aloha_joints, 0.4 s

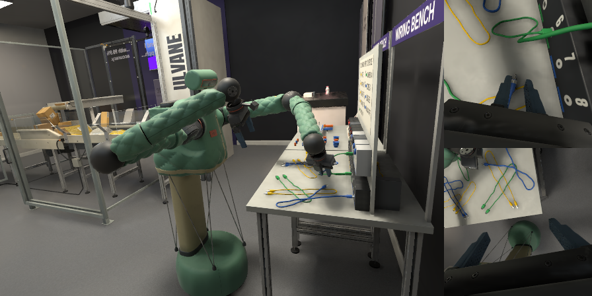R joints 131 91 -104 127 -65 91 -137, 523 -455 1162, 17 34 -93, 1 -94 -34, 110. L joints 101 -8 -111 72 89 -102 147, 802 -210 930, 18 55 -82, 95 -33 0, 24. Torso joints 607. Base. Camera 859 -1398 1374, -42 87 -24, 91 41 -10
[1.767, -0.132, -1.938, 1.257, 1.550, -1.778, 2.562, 0.22, 2.292, 1.581, -1.820, 2.218, -1.135, 1.585, -2.399, 1.00, 0.607, 0.000, 0.000, 0.000]

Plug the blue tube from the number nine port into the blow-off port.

[1.740, -0.144, -1.949, 1.237, 1.536, -1.766, 2.569, 0.22, 2.292, 1.581, -1.820, 2.217, -1.133, 1.585, -2.400, 1.00, 0.606, 0.000, 0.000, 0.000]
